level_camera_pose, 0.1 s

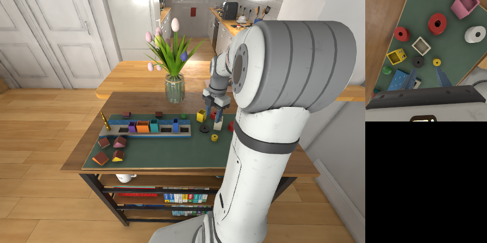R 133 438 521, -1 100 1, 58 1 -82, 50. Base. Head -15 42. Camera 553, 0 67 74, 100 0 0
R533609380499600501558501418050 B500500500 E500500

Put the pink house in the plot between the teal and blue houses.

R544610380500600501570500429050
